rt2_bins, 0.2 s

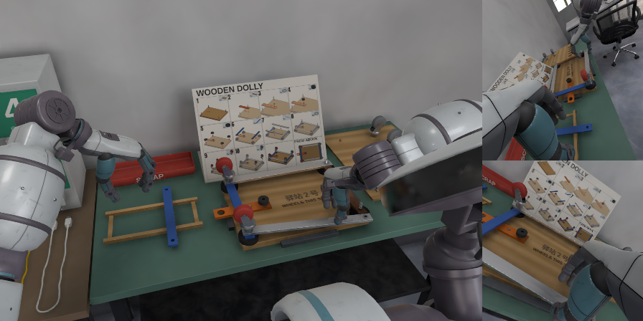R 593 -66 79, 0 2 -100, 100 -9 0, 42, tips 21 27 153, 30 89 155, 6 89 155. L 658 431 211, 0 0 -100, -34 94 0, 50, tips 21 -23 153, 30 -93 155, 6 -93 154. Base. Camera -89 341 771, 80 -19 -57, -25 -97 -3

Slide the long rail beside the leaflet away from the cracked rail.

0 142 129 141 124 128 133 165 128 128 128 128 128 128 128 128 128 128 128 128 128 128 128 148 128 128 128 128 128 128 128 128 128 128 128 128
